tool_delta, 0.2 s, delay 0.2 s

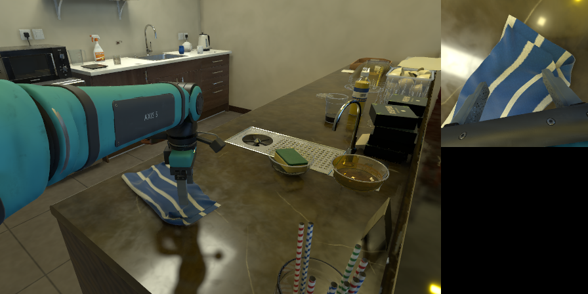R -86 385 553, 0 100 -1, -4 -1 -100, 81. Camera 424, 0 44 90, 100 0 0

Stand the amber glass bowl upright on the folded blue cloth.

R532494473500500503469
